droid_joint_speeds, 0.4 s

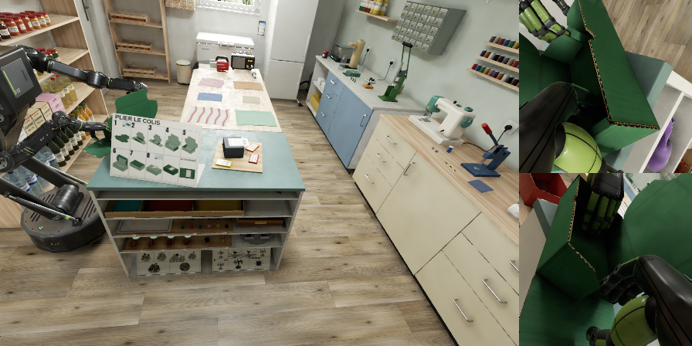R joints 12 27 -21 125 29 -69 -3, 457 -127 902, 29 5 -96, 76 60 26, 41, tips 15 18 125, 21 75 125, 4 75 125, -12 76 122, -28 78 109. L joints 63 15 -50 47 86 -83 -103, 595 91 877, 27 -9 -96, 45 89 4, 96, tips 15 9 124, 21 -105 124, 4 -102 125, -13 -102 122, -28 -101 104. Torso joints 443. Base. Camera 1001 -1382 1701, 21 75 -63, 98 -17 12

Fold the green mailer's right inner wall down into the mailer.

[0.17, -0.11, -0.15, -0.06, -0.17, -0.22, 0.05, 0.56, 0.000, 0.000, 0.000, 0.000, 0.000, 0.000, 0.000, 0.000, 0.000, 0.000, 0.000, 0.000, 0.000, 0.000, 0.000, 0.00, 0.00, 0.00, -0.01, 0.00, 0.00, 0.00, 0.00, 0.000, 0.000, 0.000, 0.001, -0.002, -0.001, 0.000, 0.000, 0.000, 0.000, 0.000, 0.000, 0.000, 0.000, 0.000, 0.000, 0.000, 0.000, 0.000]
